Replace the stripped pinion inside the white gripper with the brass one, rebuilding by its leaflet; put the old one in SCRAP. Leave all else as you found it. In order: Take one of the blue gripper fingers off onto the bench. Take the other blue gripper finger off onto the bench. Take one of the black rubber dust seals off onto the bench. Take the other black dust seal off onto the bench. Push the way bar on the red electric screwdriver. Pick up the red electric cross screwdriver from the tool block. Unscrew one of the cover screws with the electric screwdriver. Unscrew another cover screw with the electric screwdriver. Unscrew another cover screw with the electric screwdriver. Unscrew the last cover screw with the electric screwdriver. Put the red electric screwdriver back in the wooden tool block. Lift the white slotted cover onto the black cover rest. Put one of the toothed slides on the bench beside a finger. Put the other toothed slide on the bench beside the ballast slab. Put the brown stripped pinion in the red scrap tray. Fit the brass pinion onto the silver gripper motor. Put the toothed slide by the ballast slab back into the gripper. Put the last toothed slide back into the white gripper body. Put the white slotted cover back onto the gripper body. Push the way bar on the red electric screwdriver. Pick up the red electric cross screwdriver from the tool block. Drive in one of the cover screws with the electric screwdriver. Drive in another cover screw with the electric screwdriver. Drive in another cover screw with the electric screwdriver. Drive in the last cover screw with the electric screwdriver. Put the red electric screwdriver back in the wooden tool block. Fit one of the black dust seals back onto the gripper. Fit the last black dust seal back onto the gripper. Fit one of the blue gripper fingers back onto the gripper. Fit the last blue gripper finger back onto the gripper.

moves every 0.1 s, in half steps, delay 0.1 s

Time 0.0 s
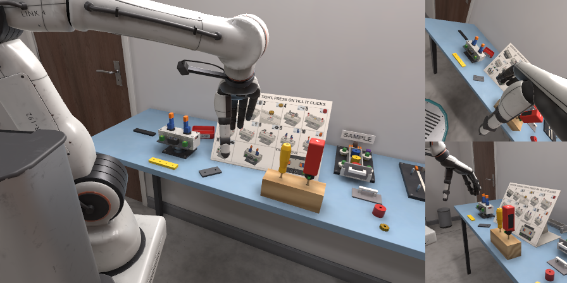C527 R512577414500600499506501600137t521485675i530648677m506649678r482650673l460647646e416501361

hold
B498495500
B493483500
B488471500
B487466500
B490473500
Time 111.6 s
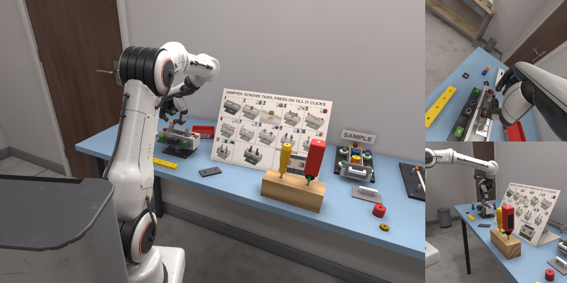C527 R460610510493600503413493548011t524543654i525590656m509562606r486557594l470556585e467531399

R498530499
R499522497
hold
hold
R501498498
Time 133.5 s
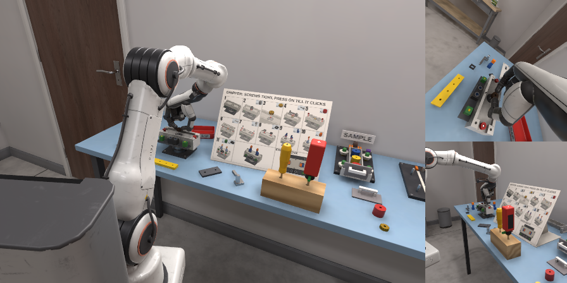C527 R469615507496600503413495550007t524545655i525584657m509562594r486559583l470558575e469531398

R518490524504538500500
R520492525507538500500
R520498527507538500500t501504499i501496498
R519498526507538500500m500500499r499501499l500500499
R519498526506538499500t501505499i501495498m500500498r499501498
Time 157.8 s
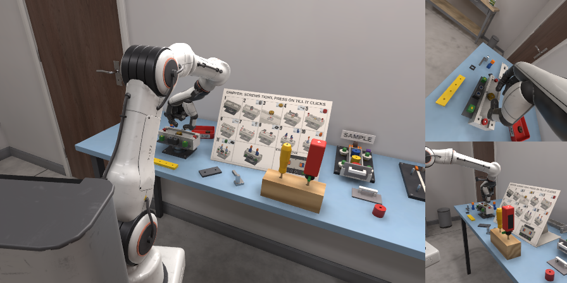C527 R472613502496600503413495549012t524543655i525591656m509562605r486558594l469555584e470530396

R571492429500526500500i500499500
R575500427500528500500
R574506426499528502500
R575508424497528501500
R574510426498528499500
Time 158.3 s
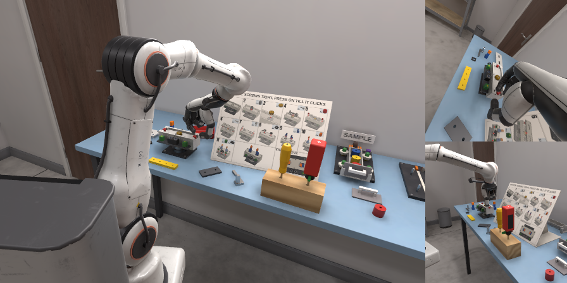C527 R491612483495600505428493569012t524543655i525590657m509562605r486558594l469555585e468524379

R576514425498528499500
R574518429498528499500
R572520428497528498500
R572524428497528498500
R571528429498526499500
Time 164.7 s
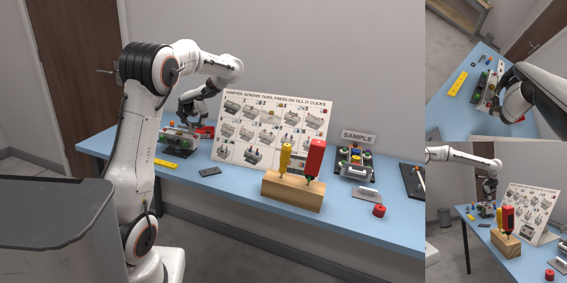C527 R481609498495600503415495552000t524551655i526579657m509564589r485561579l469559572e471528392

hold
R500500500503500502500
hold
hold
hold
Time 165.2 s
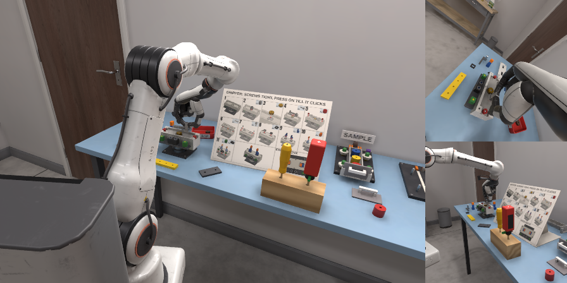C527 R478611502494600503413493548000t524551655i526579657m509564589r485561579l469559572e472530396

hold
R500496496
hold
hold
hold
R502506497502502504500
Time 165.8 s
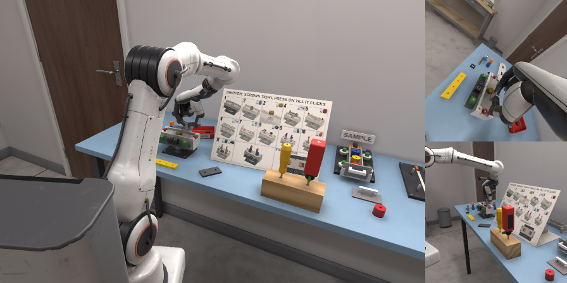C527 R478610501494600504413493548000t524551655i526579657m509564589r485561579l469559572e472530395

R503510495505502510500
R504514493506502513500
R502514494506502513500
R500512496
R501506498
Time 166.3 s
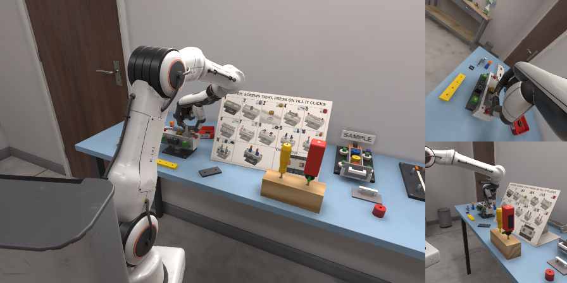C527 R478614501485599508414483549000t524551655i526579657m509564589r485561579l469559572e473530395

R502502501
R502500504
R501500503499500494500
R497502501495500490500
R493502500494498487500
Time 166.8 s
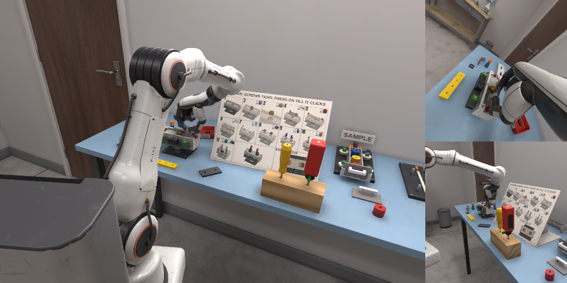C527 R478615502487599507414485549000t524551655i527579657m509564589r485561579l469559572e474531396

R493504500496498488500
R497502498497498493500
R499500497499498497500
R499502497
R499502497
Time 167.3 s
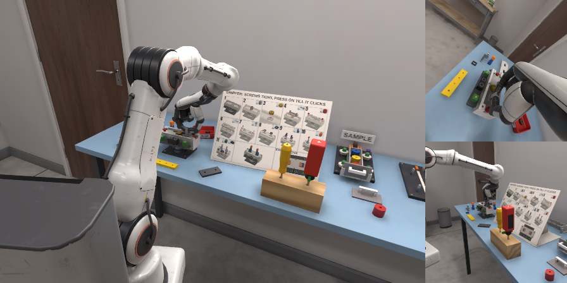C527 R478616502494600503412493548000t524551655i527579657m509564589r485561579l469559572e472531397

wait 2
R499502497t502506497i501494497
Rt500499500i500499500
Ri500501500
Rt500498500i500502500
Rt500498500i500502500
Rt500497500i500503500
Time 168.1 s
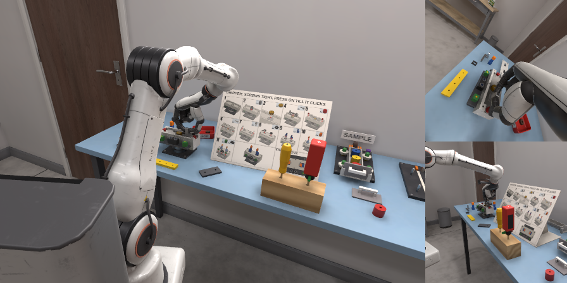C527 R477617502494600503412493548003t524548655i526581657m509564589r485561579l469559572e472531397

Rt500492500i498510500m500499506r500500504l501497503
Rt500495500m500499508r500498505l500498504
Rm500499508r500497510l501497508
Ri500501500m499500509l501500505
Rt500501500m499500508r500500505l501499503
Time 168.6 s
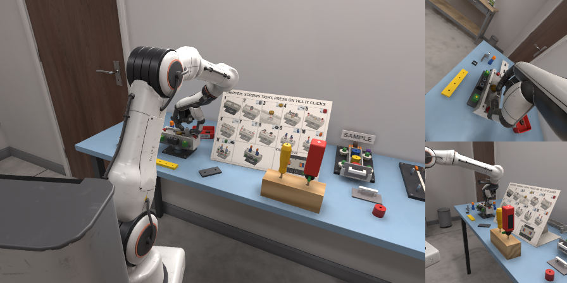C527 R477617502494600503412493548013t524542655i525590657m509562597r486558587l469556579e472531397

Rm500500503r500500503l501500502
Rm500500503r500500503l500500502
Rr500500503l500500502
Rr500500502l500500503
Rm500500501
Rr500499501
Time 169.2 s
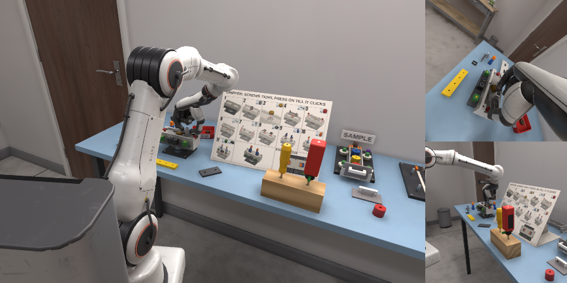C527 R477617502494600503412493548012t524543655i525590657m509562605r486558593l469556583e472531397

R501488498l501499501
R501470498
R494456498
R483456501
R458466506
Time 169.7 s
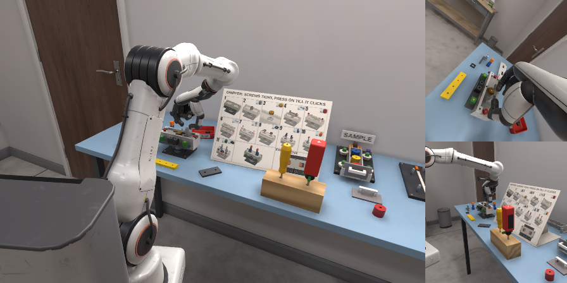C527 R476609502494600504413493548012t524543655i525590657m509562605r486557594l470555585e471530395

R430478512
R409486516
R402494516
R400500515
R400504515
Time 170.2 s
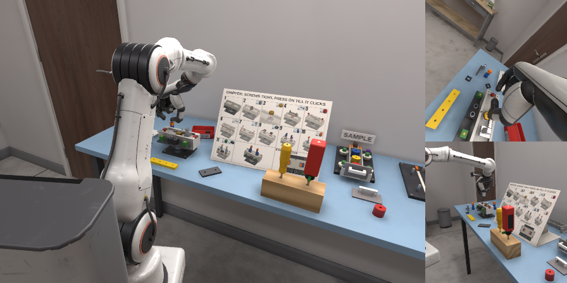C527 R455607506495600503412494548011t524543655i525590657m509562605r486557594l470555585e465529394

R403510514
R402514516502502504500
R402518516
R407522516
R408526514
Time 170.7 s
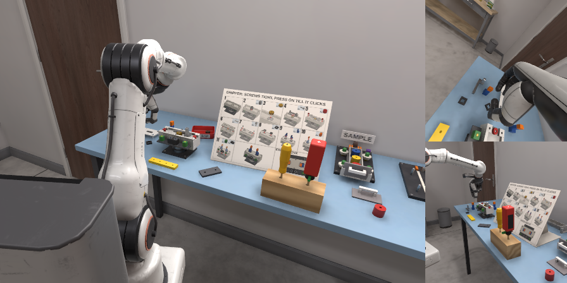C527 R428611511494600502413494549011t524543655i525590657m509562605r486557594l470555585e458529397

R410534514
R413544513
R423556513
R441560510
R468556506
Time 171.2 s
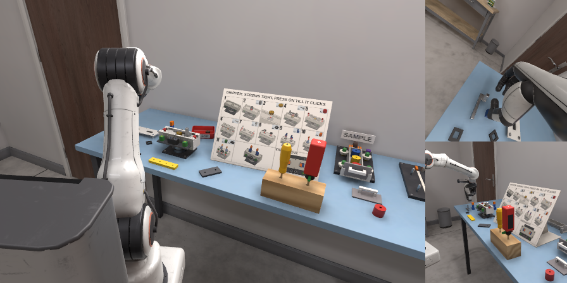C527 R405623516495600502413494548011t524543655i525590657m509562605r486557594l470555585e452532403

R487538501
R498518499
hold
hold
hold
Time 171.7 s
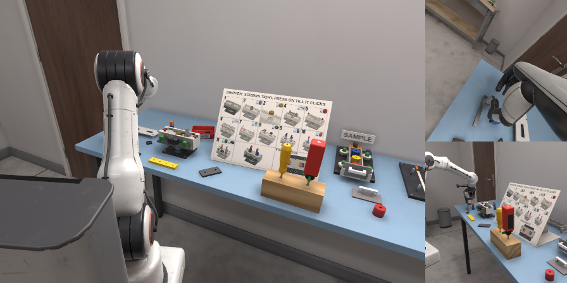C527 R402630516494600503413493548011t524543655i525590657m509562605r486557594l470555585e450534406

hold
R504514498500502500500
R504528498
R504530498
R501522498
R501512498
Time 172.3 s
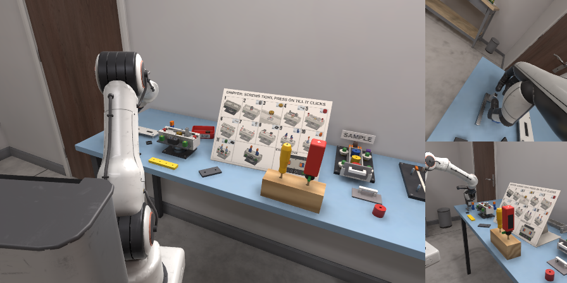C527 R402635516494600503413493549011t524543655i525590657m509562605r486557594l470555585e450535407

R501502498
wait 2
Rt500502500i500497500
Rt500505500i500495500
Ri500495500
Ri500494500
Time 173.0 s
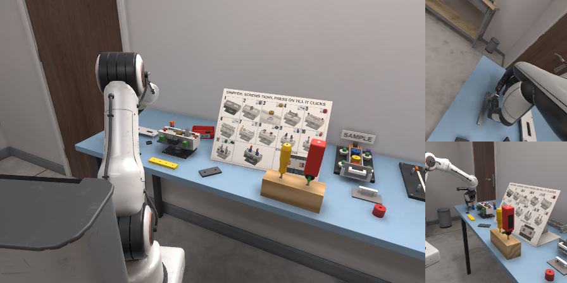C527 R402637516494600503413493549009t524545655i525588657m509562605r486557594l470555585e450535408

Rt501502500i501494500
Rt500502500i501494500
Rt500503500i501494499
Rt500504500i500499499
Rt500500499i500498499
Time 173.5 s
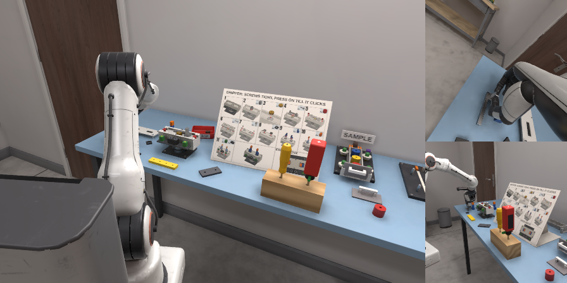C527 R402637516494600503413493549000t524550655i526580657m509562605r486557594l470555585e450535408

Rt501503498i501495497m500500498r500501498l500501498
Rt501507496i502490495m500500495r500500496l501500496
Rt501511495i502488494r500500496l501501496
Rt501511495m500500495r500500496l501501496
Rt501512495m500500496r500500496l501501496
Ri502489495m500500496r500501496
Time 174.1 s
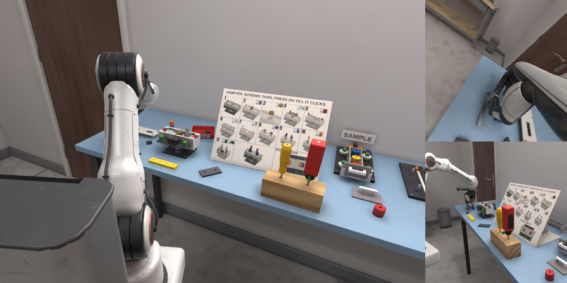C527 R402637516494600503413493549000t524550654i526578656m509562600r486557590l470556580e450535408

Rm500500496r500501496l500501497
Rm500500496r500501496l500501497
R501496498i502489494m500500496r500501496l500501497
R501486498m500500496r500501496l500501497
R502470497
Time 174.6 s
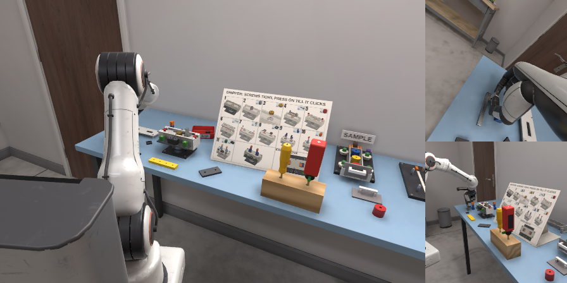C527 R402637516494600503413493549000t524551654i526578657m509562593r486558583l470558575e450535408

R507446497m500501497r499502498l500501498
R512428496
R529414495
R548414495m500501500r500502499
R570424495
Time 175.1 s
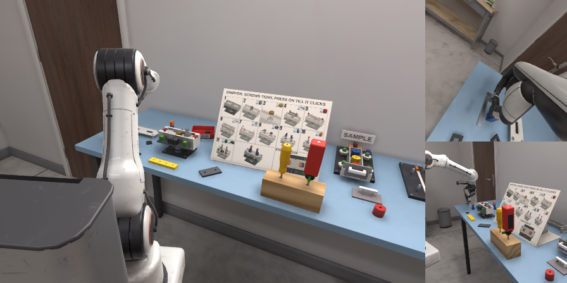C527 R405622516494600504413493549000t524551654i526578657m509563589r486560580l469559573e451532403

R584440492
R595456489
R600468488
R602482489498498499500
R604492490
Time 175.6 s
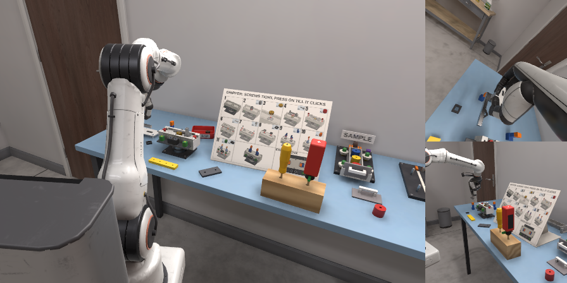C527 R430606513493600504413492549000t524551654i526578657m509564589r486561580l469559572e459529397

R605502491
R599512490
R579522491498500499500
R554526494
R527518496
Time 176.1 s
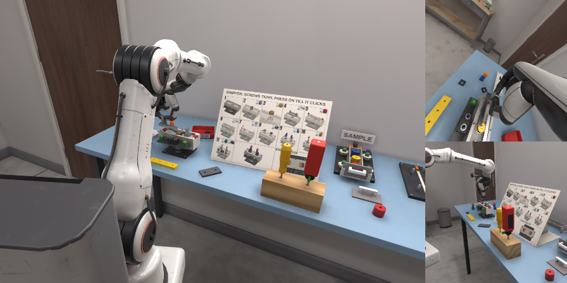C527 R453608511493600505413491549000t524551654i526578657m509564589r486561580l469559572e465530398

hold
R499498497
hold
hold
R500504500497502493500
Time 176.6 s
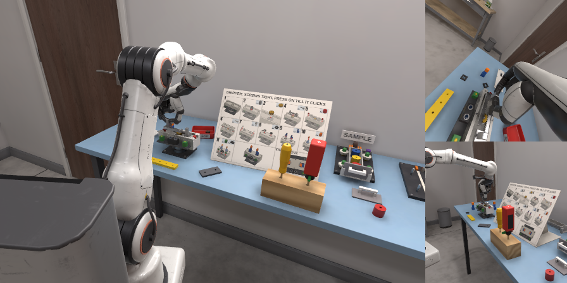C527 R457611511493600504413492549000t524551654i526578657m509564589r486561580l469559572e466531399

R499510502495504490500
R496510502493504488500
R499510502495504490500
R499508502497502493500
R499506497
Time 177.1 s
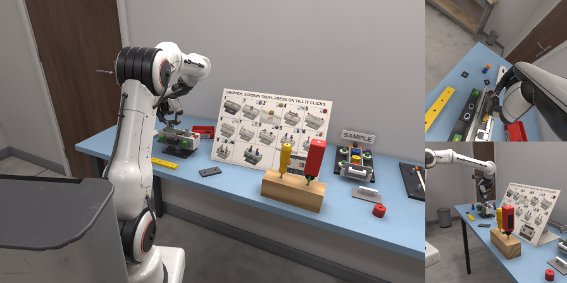C527 R457614512501600499414501551000t524551654i526578657m509564589r486561580l469559572e465531400

R499502494
R498498492502500501500
R502498494504500505500
R506502494505500510500
R508506495506500513500
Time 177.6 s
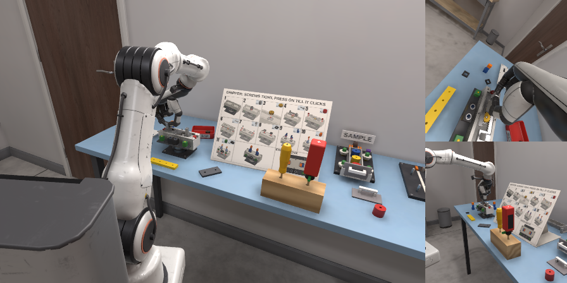C527 R457615511501600500414501551000t524551654i526578657m509564589r486561580l469559572e465531399

R509504494504498512500
R514504493503498507500
R516502494501498503500
R512500493
R505500496
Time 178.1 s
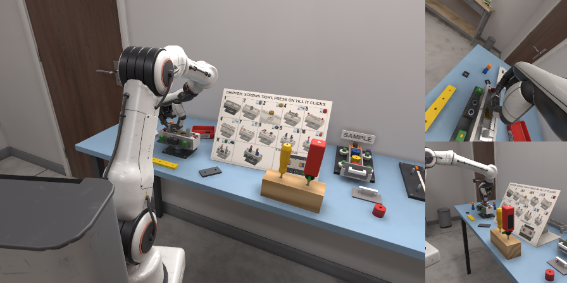C527 R459616510493600504414492550000t524551654i526578657m509564589r486561580l469559572e467531399

hold
hold
R499500497t501506497i501494497
Rt501500500i500499500
Rt500499500i500501500
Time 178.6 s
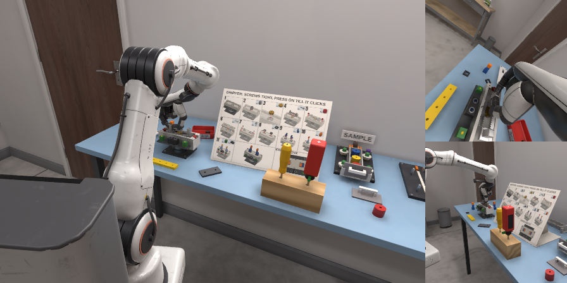C527 R460617510493600503414492550000t524551654i526578657m509564589r486561580l469559572e467531399

Rt500498500i500502500
Rt500498500i500502500
Rt500497500i499503500
Rt501492500i499510499m500499506r500497504l501498504
Rt501494500m500499508r500496505l500498504
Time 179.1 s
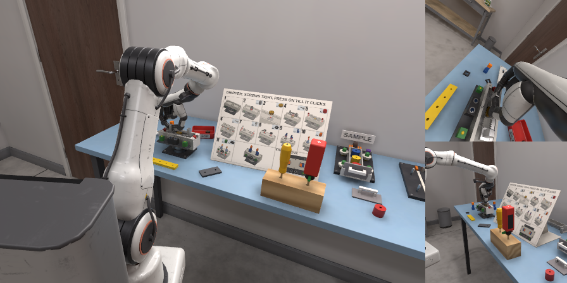C527 R460617510493600503414492550004t524548654i526581657m509564589r486561580l469559572e467531399

Rt500497500m500500508r500497509l501498508
Rt500501500m500500508r500500506l501499506
Rm500499507r500500504l500500505
Rm500499506r500500503l500500502
Ri500499500r500500503l500500503
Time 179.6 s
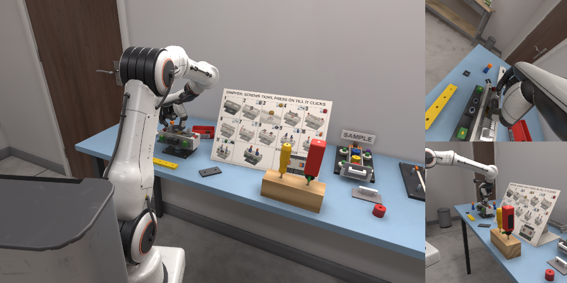C527 R460617510493600503414492550013t524543654i525591656m509562602r486558589l469556581e467531399

Rr500500503
Rr500500503
R501490498l501499501
R501478498
R501462498
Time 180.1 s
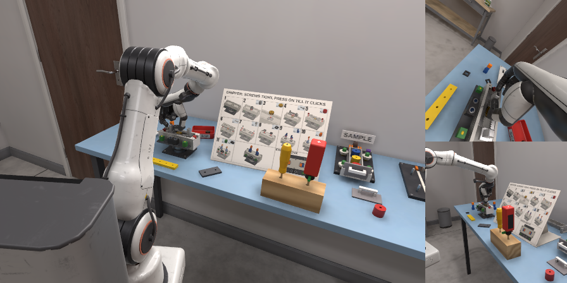C527 R460616510493600503414492550012t524543654i525590656m509562605r486557594l469556584e467531399

R498446499
R498444499
R501452498
R501468498m499500501
hold
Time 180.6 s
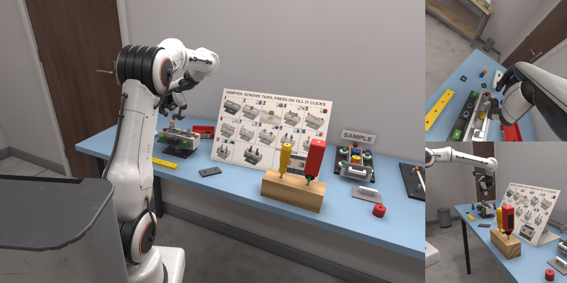C527 R460603510493600504414492550012t524543654i525590656m509562605r486557594l470555585e467530397

R499496497m500500501
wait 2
Rt500499502i499502503m500500501
Rt500491510i498514514m499501512
Rt499472521i500533521m497519548
Rt501454520i505548517m498558567
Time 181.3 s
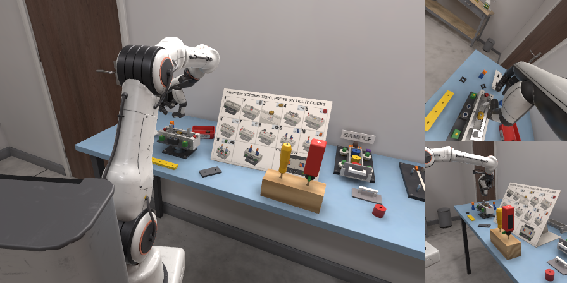C527 R460602510493600503414492550016t524541658i524595662m509561609r486557594l470555585e467530397

Rt498453510i508541506m499574556
Rt498469500i508518500m502560523
Ri506507498m503536503
Rt499495499m502517499
hold
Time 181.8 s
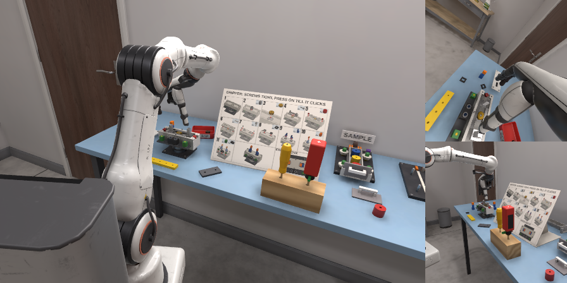C527 R460602510493600503414492550135t522486676i532645678m508640678r486557594l470555585e467530397

hold
hold
R493490507500510500500t500510502i500497500m500495500
R483482515500522500500t500515502i500491500m500489500
R472484525500530500500t499515501i500492499m500489500
